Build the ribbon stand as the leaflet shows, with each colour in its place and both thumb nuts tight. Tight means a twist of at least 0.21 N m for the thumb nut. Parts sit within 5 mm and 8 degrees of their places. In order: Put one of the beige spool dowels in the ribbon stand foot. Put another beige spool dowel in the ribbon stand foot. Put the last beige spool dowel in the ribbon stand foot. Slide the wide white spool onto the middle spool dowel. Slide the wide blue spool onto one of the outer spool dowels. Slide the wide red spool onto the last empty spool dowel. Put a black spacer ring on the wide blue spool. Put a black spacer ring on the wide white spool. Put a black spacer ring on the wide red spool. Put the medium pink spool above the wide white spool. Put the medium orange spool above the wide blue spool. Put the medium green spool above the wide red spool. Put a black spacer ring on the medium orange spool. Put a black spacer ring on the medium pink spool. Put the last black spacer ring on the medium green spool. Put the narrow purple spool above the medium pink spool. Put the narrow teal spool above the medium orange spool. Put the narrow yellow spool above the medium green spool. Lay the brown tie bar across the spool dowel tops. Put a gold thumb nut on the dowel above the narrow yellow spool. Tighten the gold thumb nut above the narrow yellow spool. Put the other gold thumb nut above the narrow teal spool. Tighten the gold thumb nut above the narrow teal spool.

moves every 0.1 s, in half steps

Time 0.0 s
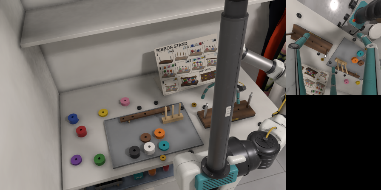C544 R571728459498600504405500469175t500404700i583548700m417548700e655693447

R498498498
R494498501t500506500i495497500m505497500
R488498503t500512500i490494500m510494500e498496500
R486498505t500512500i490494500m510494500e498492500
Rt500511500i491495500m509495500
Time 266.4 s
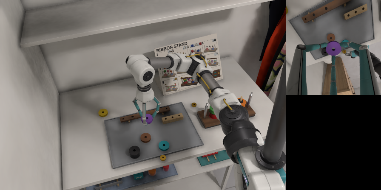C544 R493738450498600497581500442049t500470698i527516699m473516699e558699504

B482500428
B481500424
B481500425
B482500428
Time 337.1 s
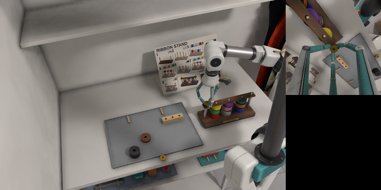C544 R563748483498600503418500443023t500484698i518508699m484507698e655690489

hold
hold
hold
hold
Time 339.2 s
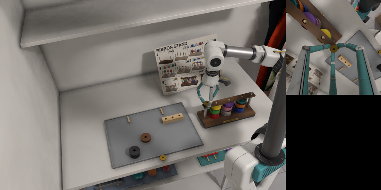C544 R563748483498600503416500446027t500482699i519510699m482508699e654690489

R497500493500450500500t500499499i502501499m499502499
R497498493500412500500t500499500i503502500m499501500
R499498496500382500500t500499500i502501500m498501500
R498498498500368500500i500500501
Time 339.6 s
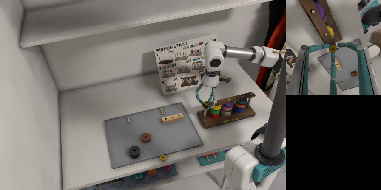C544 R563748481497600502437500422031t500479699i521511699m481510699e654691489

R498498498500364500500t500500499i499500500e506506499
R498498498500364500500t500501499
R498498498500364500500
R499498496500364500500
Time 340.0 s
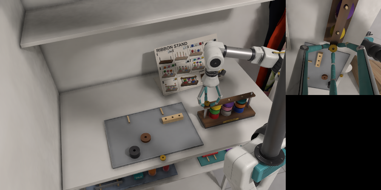C544 R565748477496600499518499402032t500478698i520511699m480510699e654692489

R501498496500362500500
R500496498502362500500t500499500i501500500e509506497
R500498498500362500500t500498501i501501500m499501500
R498498498500362500500t500497501m499502500
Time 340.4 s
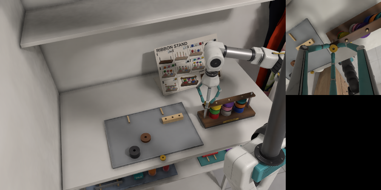C544 R569748476498600497576500435033t500478698i521511699m480510699e654693489

R498498498500364500500
R498498498500364500500
R499498496500364500500e506504499
R499498496500362500500t500499500
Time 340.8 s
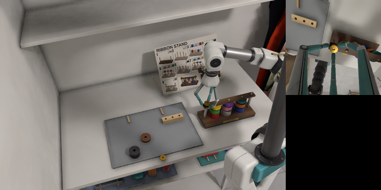C544 R573748479501600496599499517036t500476699i521512699m479512699e653695489

R498498498500362500500
R500498498500362500500
R501498496500362500500
R499498496500362500500
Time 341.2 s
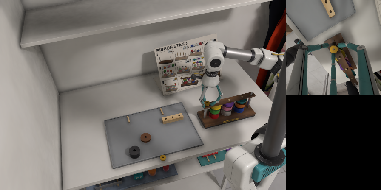C544 R573748482503600498565499576037t500475699i521512699m479512699e653696489

R498498498500362500500e504500499
R498498498500364500500e513480496
R498496498500364500500
R501496496500364500500
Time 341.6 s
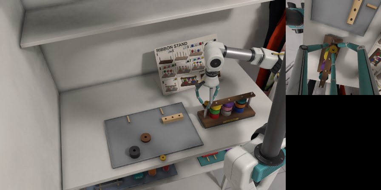C544 R571748486504600501483499599037t500475699i521512699m479512699e654694489

R499496496500362500500
R500498498500362500500e504504499
R498498498500362500500
R498498498500370500500
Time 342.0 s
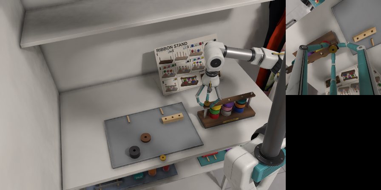C544 R567748487502600503418500558037t500475699i521512699m479512699e654694489

R499498496500406500500
hold
hold
Rt500502500i499499500m501499500
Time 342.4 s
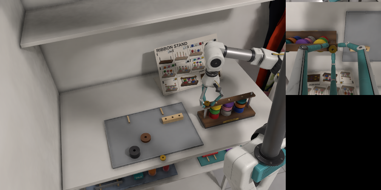C544 R565748486500600504402499521037t500475699i521512699m479512699e653695489

Rt500504500i497498500m503498500
Rt500504500
Rt500504500i497499500m503498500
Rt500504500i497499500m504498500
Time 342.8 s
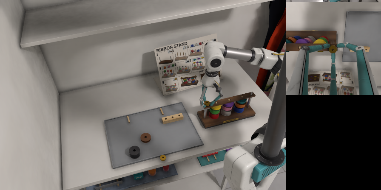C544 R565748486500600504402499520029t500480699i518510699m481511699e653695489

Rt500500501i497498500m499500500
R498498498500506500500t500499500i497498501
R498498498500544500500i497498501
R500498498500586500500i496498500
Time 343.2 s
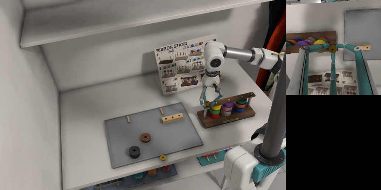C544 R565748486501600504405500532028t500479700i515508700m480511699e653695489

R500498498502620500500t500501500i498499499m501500500e507494497
R500498498502634500500t500506498i493497497m507497498
R498496498500640500500t500510497i488494495m512494496
R498496498500640500500t500512497i483492494m515491495e509490497
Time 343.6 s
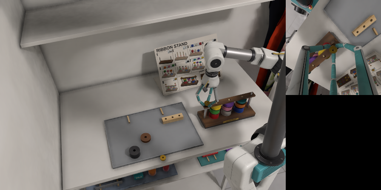C544 R569748487503600502453499588023t500483698i515506699m483512699e654694489

R500496498500640500500t500508498i484494495m512491496
R500496498500640500500t500506498i486496495m510491496
R501496496500642500500
R501496496500642500500t500507498i483495495m512490496
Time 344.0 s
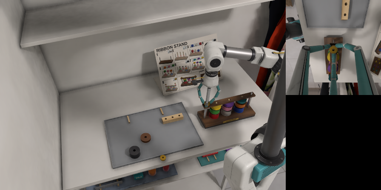C544 R572748485504600499530500595023t500483698i515506699m483512699e654693489

R501496496500640500500t500509497i481494493m513489495
R501496494500640500500t500510497i479493493m515488495e507492497
R501496494500640500500m514488494
R501496494500640500500i479494493
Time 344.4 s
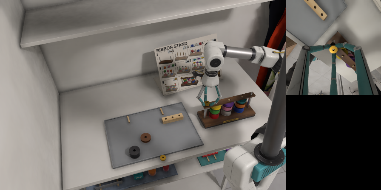C544 R573748481502600497584500554022t500484698i515505699m484512699e654692489

R499496492500640500500
R499496492500640500500e502494498
R497496491500640500500e507488497
R497496491500640500500
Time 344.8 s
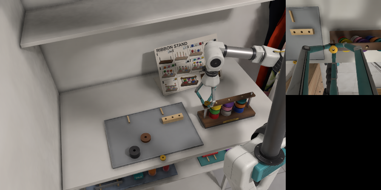C544 R571748478499600496594500467022t500483698i516505699m484511699e655690489

R497494491500640500500i478496493m513488495
R497496491500640500500
R495496491500640500500
R495496491500640500500
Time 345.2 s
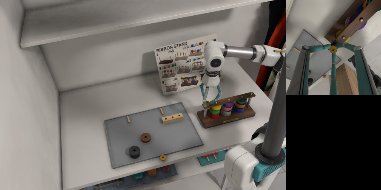C544 R567748477497600498542500409022t500483698i515506699m484511699e655689488

R495496493500640502500e507492497
R495496493500640502500
R493496495500640502500
R493496495500640500500
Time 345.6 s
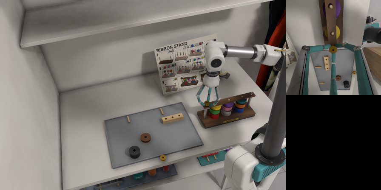C544 R564748480496600501465500407022t500483698i515505699m483510699e655688488

R493494495500640500500
R492494497500634500500e507492497
R492494497502596502500e509490495
R494494497502554502500
